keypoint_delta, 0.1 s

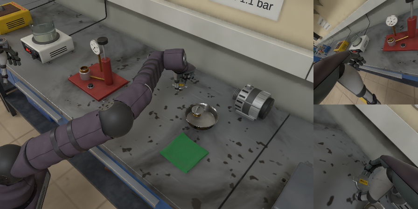R 107 746 933, 3 100 6, 42 -7 91, 45, tips 15 9 140, 24 70 141, 6 69 141, -9 37 57, -23 35 52. L -586 622 862, 0 100 0, 5 0 -100, 114, tips 15 24 137, 21 -109 141, 4 -109 141, -13 -110 136, -28 -111 118. Camera 856, 0 68 73, 100 0 0

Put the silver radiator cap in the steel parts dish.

R537497444503500515499502484t501511499i499494499m500495498r500499500l500500500 L500500500500500500500500500
